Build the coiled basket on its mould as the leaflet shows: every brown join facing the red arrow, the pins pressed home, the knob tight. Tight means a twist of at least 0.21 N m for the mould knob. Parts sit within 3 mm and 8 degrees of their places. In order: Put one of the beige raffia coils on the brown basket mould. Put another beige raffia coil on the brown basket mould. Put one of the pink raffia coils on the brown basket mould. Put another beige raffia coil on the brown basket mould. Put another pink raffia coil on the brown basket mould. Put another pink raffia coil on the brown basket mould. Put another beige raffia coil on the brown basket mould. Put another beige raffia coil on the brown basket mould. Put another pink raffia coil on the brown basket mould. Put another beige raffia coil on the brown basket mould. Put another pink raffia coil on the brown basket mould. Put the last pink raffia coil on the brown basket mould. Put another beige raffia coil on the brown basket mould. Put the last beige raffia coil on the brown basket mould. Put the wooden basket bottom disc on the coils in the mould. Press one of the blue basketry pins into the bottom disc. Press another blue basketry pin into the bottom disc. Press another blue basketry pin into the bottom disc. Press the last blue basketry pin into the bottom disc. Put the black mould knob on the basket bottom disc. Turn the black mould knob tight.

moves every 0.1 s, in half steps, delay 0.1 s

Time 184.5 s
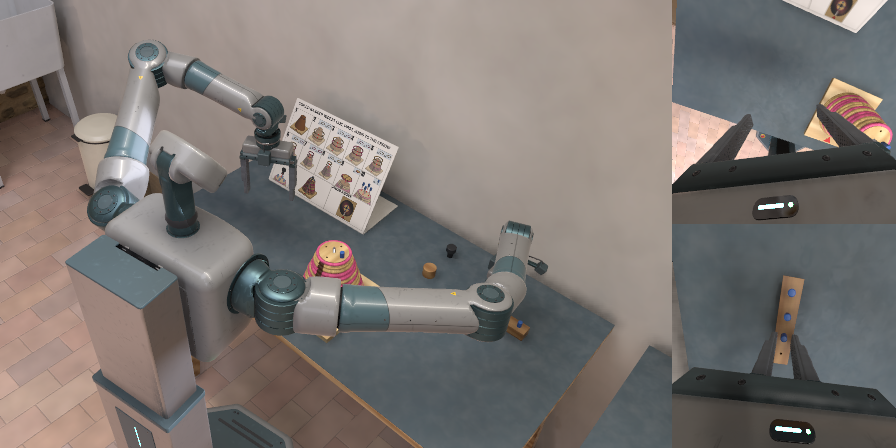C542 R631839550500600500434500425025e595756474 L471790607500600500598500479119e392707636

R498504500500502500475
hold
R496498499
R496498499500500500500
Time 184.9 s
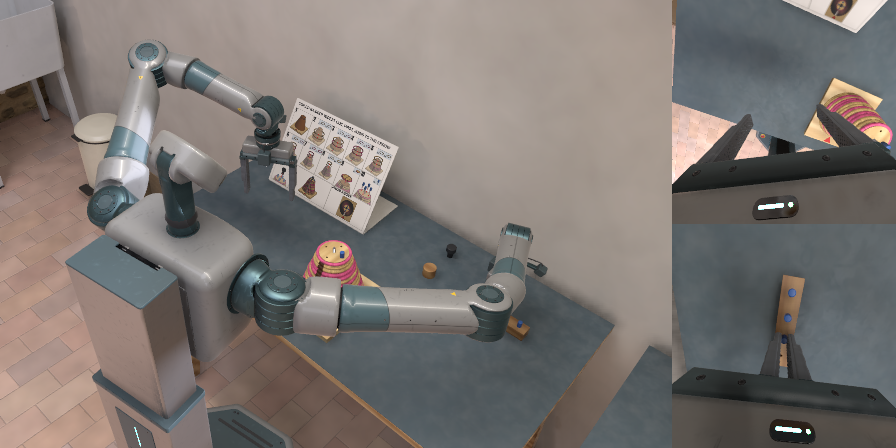C542 R631840550500600500433500425011e595756474 L471790607500600500598500479119e392707636

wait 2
R496496499
R496486499
R494472499
R490444500
R478420501
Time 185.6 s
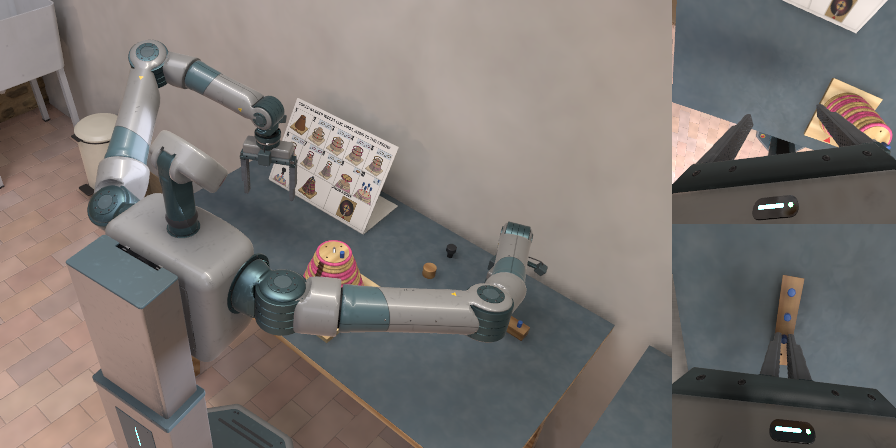C542 R631838550500600500434500425011e595756474 L471790607500600500598500479119e392707636

R436410509
R395412517
R362418523e499468488
R348424526e499466496
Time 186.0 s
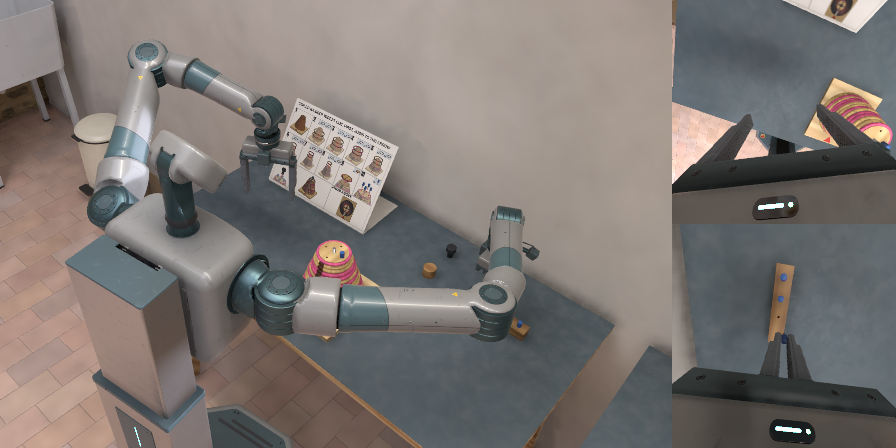C542 R618823553501600500434501425011e595750470 L471790607500600500598500479119e392707636

R340432528
R334438530
R333440532
R333440534
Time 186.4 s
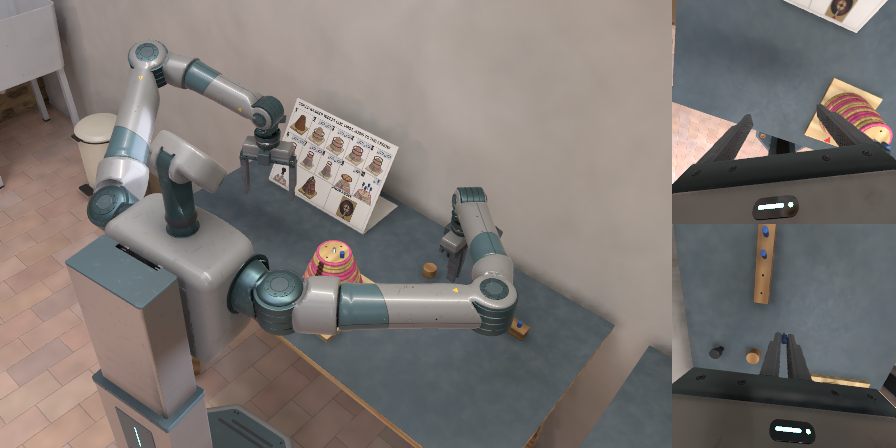C542 R592813557501600500433501425011e595745472 L471790607500600500598500479119e392707636

R332442536e496470569
R331442541e493464582
R328442539e488462595
R326440538e482458605
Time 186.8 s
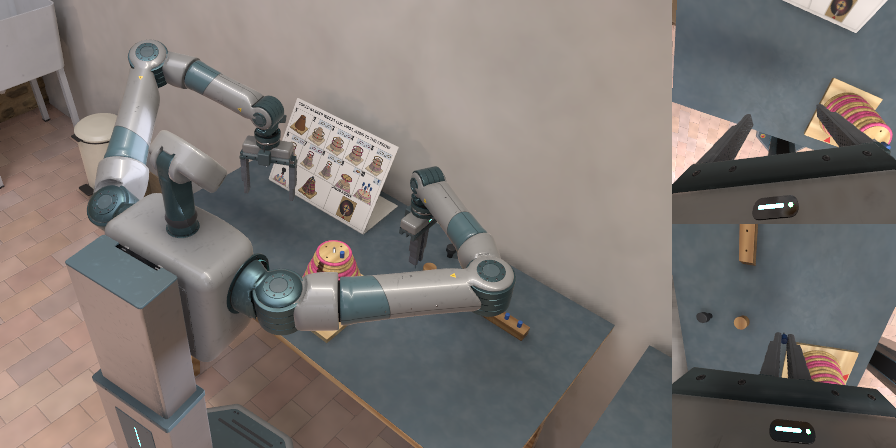C542 R566804563501600500433501425011e594740483 L471790607500600500598500479119e392706636

R327442535e476458613
R331446532e468454617
R342456528
R355468522
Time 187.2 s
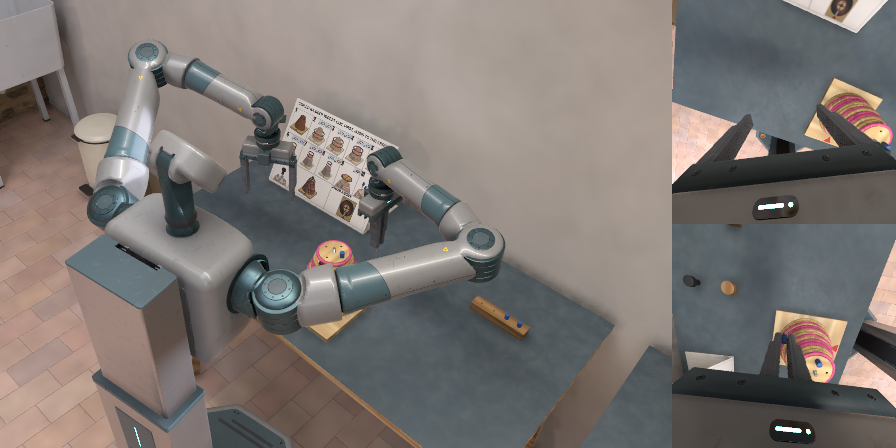C542 R543796568501600500434500425011e591735497 L471790607500600500598500479119e392707636

R382484516
R410498509
R443504503
R471506501
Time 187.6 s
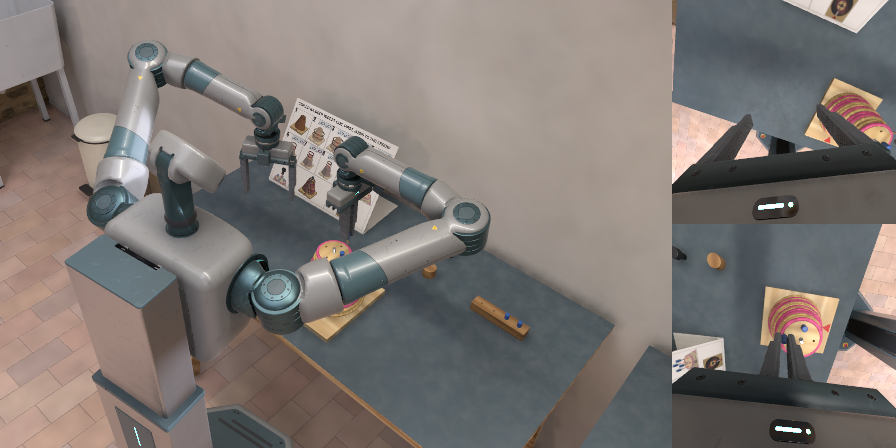C542 R523794571500600500434500425011e585730513 L471790607500600500598500479119e392707636

R487504499
hold
hold
hold
hold
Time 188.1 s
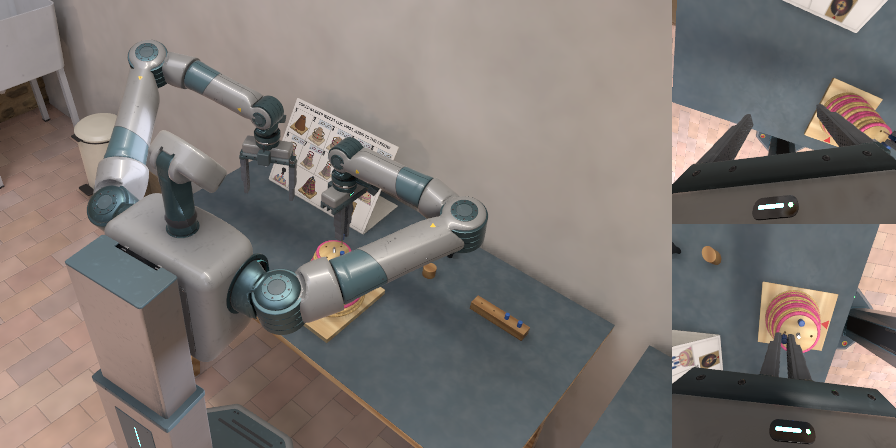C542 R522795571500600500434500425011e584730514 L471790607500600500598500479119e392707636

R500498498
hold
R501498496
hold
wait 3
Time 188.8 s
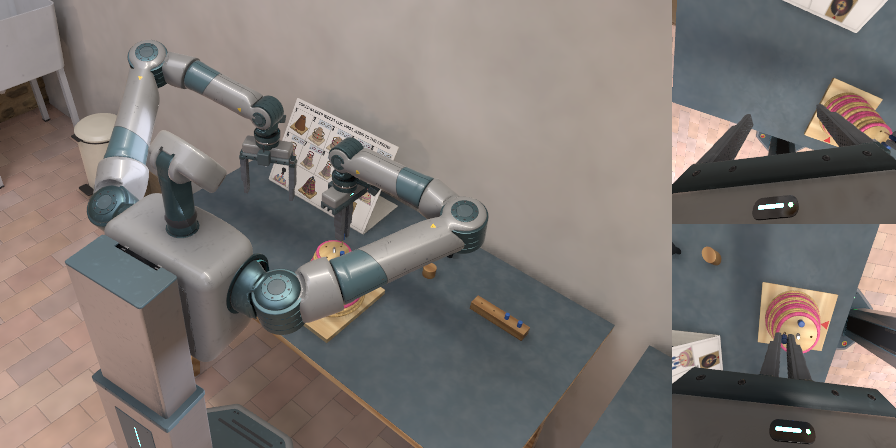C542 R522795571500600500434500425011e584730514 L471790607500600500598500479119e392707636

R498502499
R496504499
R494508499
R496510499
R498510499
